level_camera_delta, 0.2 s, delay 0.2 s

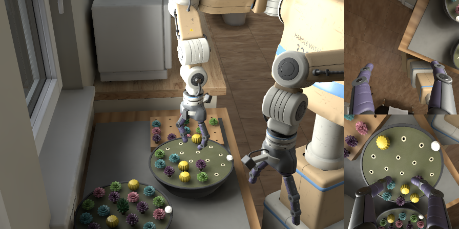R 49 824 1168, -1 100 -1, 74 0 -67, 43, tips 0 -30 146, 0 29 147. L 209 684 755, 0 100 0, -47 0 88, 126, tips 0 75 146, 0 -74 147. Base. Camera 982, -1 53 85, 100 2 0

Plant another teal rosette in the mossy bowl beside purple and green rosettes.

R461500585500500500499t500500500i500500500 L499499501500500500500 B500500500
